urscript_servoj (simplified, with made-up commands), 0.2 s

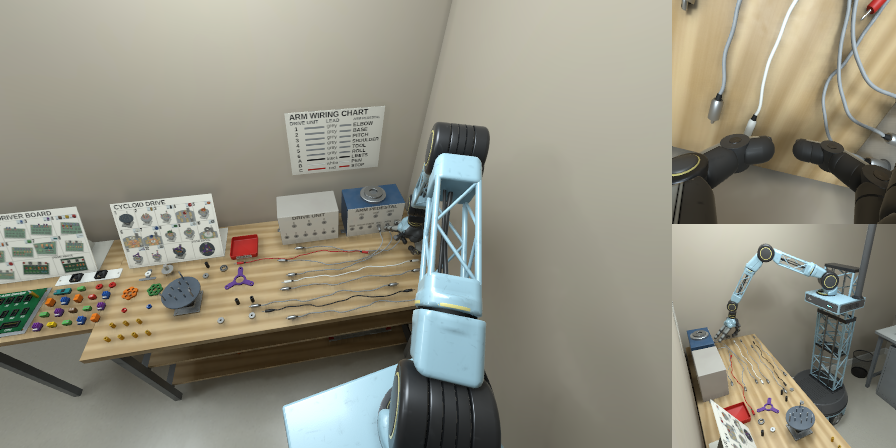R joints 31 64 0 88 -1 21 -41, 711 -395 81, 11 -7 -99, 97 20 9, 17, tips 0 -22 158, 30 125 157, 0 19 160, -30 124 157. Torso joints 721. Base. Camera 17 177 1074, 67 -22 -71, -31 -95 0
servoj([0.5468, 1.1183, 0.0044, 1.5275, -0.0224, 0.3635, -0.7242])
rq_move(226)
set_thumb([0.000, -0.022, 0.158])
set_index([0.030, 0.125, 0.157])
set_middle([0.000, 0.019, 0.160])
set_ring([-0.030, 0.124, 0.157])
set_torso([0.721])
set_base([0.000, 0.000, 0.0000])

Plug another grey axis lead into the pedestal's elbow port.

servoj([0.4893, 1.1188, -0.0638, 1.5291, 0.0439, 0.3824, -0.5797])
set_thumb([0.000, -0.021, 0.158])
set_base([0.000, 0.000, -0.0002])
